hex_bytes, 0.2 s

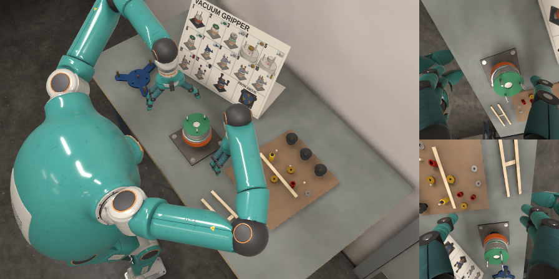R 69 1107 584, 0 100 0, -86 0 -50, 112, tips 0 -65 145, 12 64 147, -12 64 146. L -125 1102 804, 2 100 -2, 97 -1 22, 126, tips 0 82 141, 12 -82 141, -12 -82 141. Base. Camera 1284, 0 86 51, 100 0 0

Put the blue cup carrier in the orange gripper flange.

8008008008008008001C980080080080080080080080080092D78A8087F07F19A50008008267F18007D97EA8007F17FF800800800
